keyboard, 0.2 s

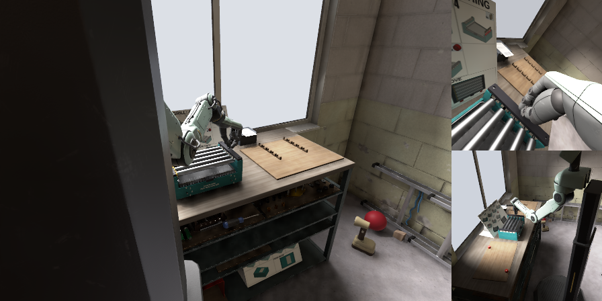R 16 477 1025, 4 100 2, 80 -4 60, 0, tips 19 52 147, 30 60 149, 7 60 148, -14 52 67. Base. Camera 633, 0 44 90, 100 1 0

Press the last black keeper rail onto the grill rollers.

> a17 w35 i1 q5 l1
